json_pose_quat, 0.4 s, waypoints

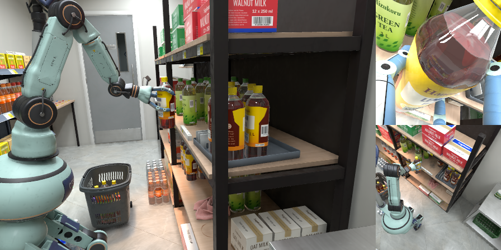R 499 192 1045, 95 0 -31, 0 -100 0, 85, tips 0 -50 154, 38 29 150, -43 30 152. Base. Camera 292 -1009 1204, 24 94 -24, 97 -26 -4
{"arm": {"position": [0.499, 0.192, 1.045], "rotation": [0.001, 0.810, 0.001, 0.586], "gripper": 0.085, "thumb": [0.000, -0.050, 0.154], "index": [0.038, 0.029, 0.150], "middle": [-0.043, 0.030, 0.152]}, "base": [0.000, 0.000, 0.000]}

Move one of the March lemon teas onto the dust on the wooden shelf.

{"arm": {"position": [0.487, 0.213, 0.901], "rotation": [-0.008, 0.810, 0.010, 0.586], "gripper": 0.070, "thumb": [0.000, -0.020, 0.150], "index": [0.032, 0.013, 0.150], "middle": [-0.031, 0.010, 0.151]}}
